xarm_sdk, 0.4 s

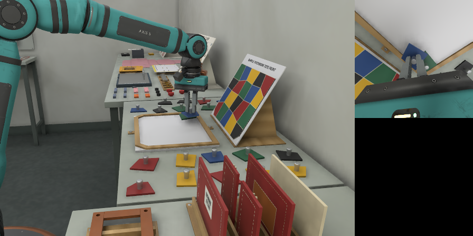R 608 465 56, -1 1 -100, -98 19 1, 13. Camera 744 -624 383, -16 94 -31, 99 17 -1
arm.set_servo_cartesian([607.7, 464.5, 56.2, 179.5, 0.2, -100.9])
arm.set_gripper_position(103)

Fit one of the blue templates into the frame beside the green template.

arm.set_servo_cartesian([609.7, 463.1, 38.9, 179.9, 0.1, -101.7])
arm.set_gripper_position(2)
